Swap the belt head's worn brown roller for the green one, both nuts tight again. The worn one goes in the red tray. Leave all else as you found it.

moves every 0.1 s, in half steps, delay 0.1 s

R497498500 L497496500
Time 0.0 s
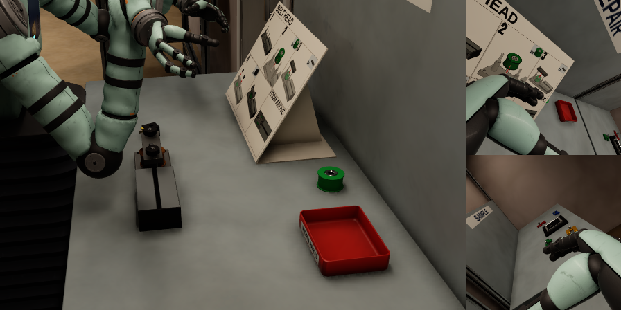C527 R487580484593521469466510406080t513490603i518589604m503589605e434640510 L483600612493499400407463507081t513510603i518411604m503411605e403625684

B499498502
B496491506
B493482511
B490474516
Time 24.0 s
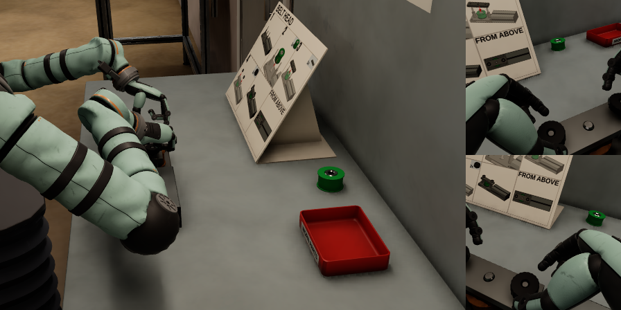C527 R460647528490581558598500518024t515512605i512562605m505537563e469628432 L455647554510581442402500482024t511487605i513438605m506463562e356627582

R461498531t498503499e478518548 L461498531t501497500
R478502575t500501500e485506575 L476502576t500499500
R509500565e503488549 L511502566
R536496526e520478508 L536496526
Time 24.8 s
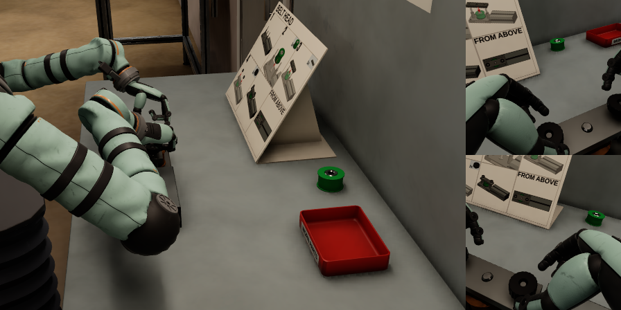C527 R461647528490581558598500518025t514512605i512563605m505537563e469628432 L456647554510581442402500482025t512488605i513437606m506463562e357627582

R481498521 L481498521
R487500527t500504500i500497500 L487500527t500496500i500504500
R493500515t500509500i500491500 L493498515t500490500i500510500
Rt500501500i500497500 Lt500497500i500503500
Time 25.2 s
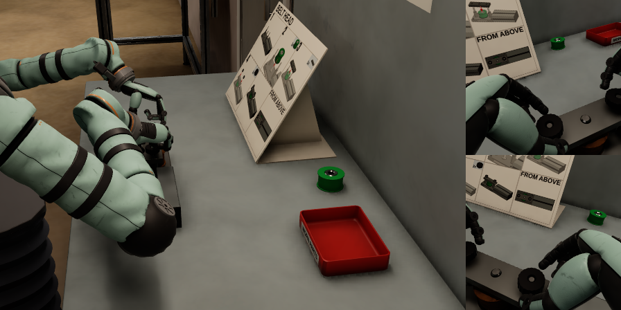C527 R458647532490581558598500518022t513515604i512564605m505537563e467630435 L453647557511581442402500482023t513485605i513437606m506463562e353627583

Rt501507499i501493499m500500499 L499496496t500491498i501508498m500500499
R499496496t501512497i502489497m500500497 Lt500497499i500505499
Rt501518496i502484496 Lt500491498i501511498m500500498
Rt501516496m500500497 Lt501486497i502516496m500500497
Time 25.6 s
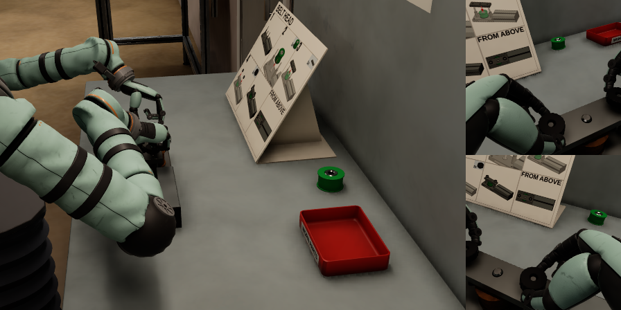C527 R458647532490581558598500518014t513520604i513557605m505537561e467630435 L453647557511581442402500482015t513480604i513442605m506463562e353627583

Rm500500497 Lt502483496i503518495
Rt502516496 Lm500500497
R500494497m500500497 L498494497m500500497
R500478497i502486496 L498478497e506498501
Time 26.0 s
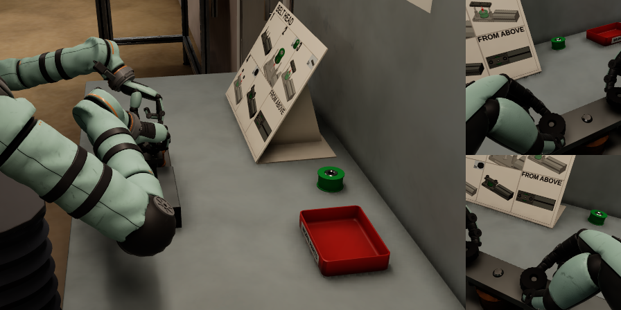C527 R458647532490581558598500518014t512520604i513557605m505537558e467630435 L453647557511581442402500482014t513479604i513443605m506463558e353627583

R502460499 L502462499m500500497
R518456502m500500498e517480510 L516456506
R539462506e527468503 L533460516
R569476510e531462492 L561474527m500500498
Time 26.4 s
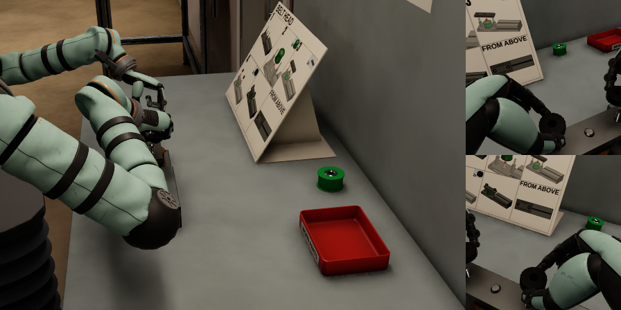C527 R461640532490581558598500518014t513520604i513557605m505537555e468628437 L455640558511581442402500482014t513479604i514443605m506463555e356625585

R593492512m500501498e534460486 L584492538
R603508513e530464483 L589510542
R597522512e520474486 L584524538m500499499
R569550510e503496490 L559554527
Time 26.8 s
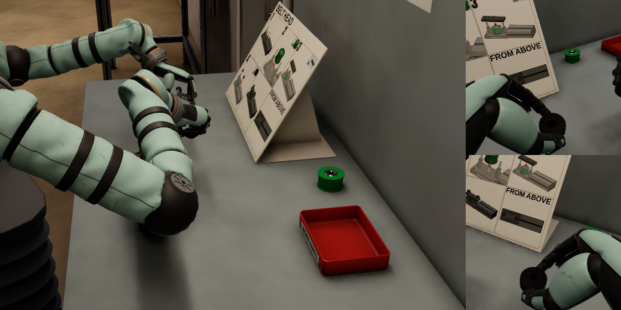C527 R481640536489581557598500518014t513521604i513557605m505538553e475620434 L473640567510580441401499483014t513479604i514443605m506463554e371620583

R540578504e488516494 L530580515
R514588500e479528495 L509588506
R500582497e479530498 L500580500
R496560498 L497558500
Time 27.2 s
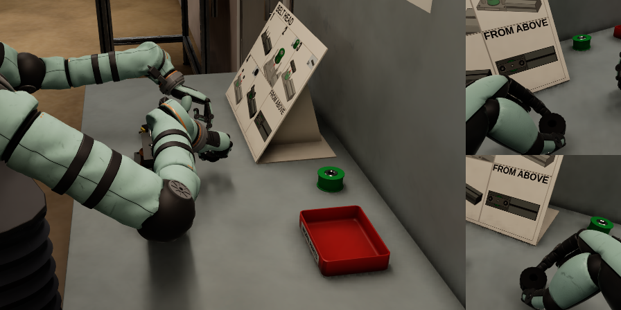C527 R489657537489581558598500518014t513521604i513557605m505538553e474622432 L480657570510581442402500483014t513479604i514443605m506462553e380622576

R499536498 L497536500
R499516498 L499514498
L497502500
hold
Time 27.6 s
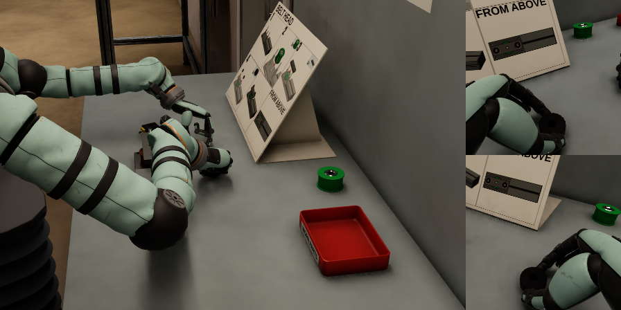C527 R489664537490581558598500518014t513521604i513557605m505538553e471625432 L480664570510581442402500482014t513479604i514443605m506462553e381625573

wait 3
R497498500
R497498502
hold
hold
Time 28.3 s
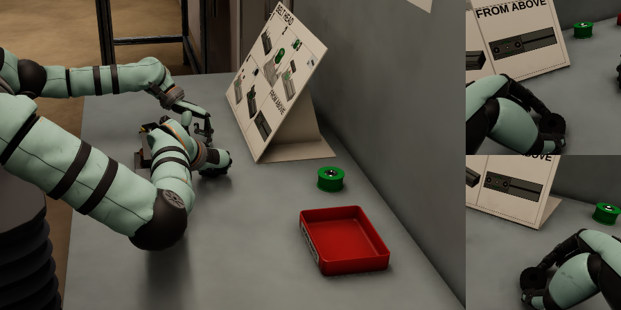C527 R489665537490581558598500518014t513521604i513557605m505538553e471626433 L480664570511581442402500482014t513479604i514443605m506462553e381625573

R499496498
hold
Rt501508498i500493498 Lt501492498i500509498
Rt500499500i500499500 L499496498t500501500i500501500
Ri500501500 Li500499500
Rt500498500i501502500 Lt500501500i501498500
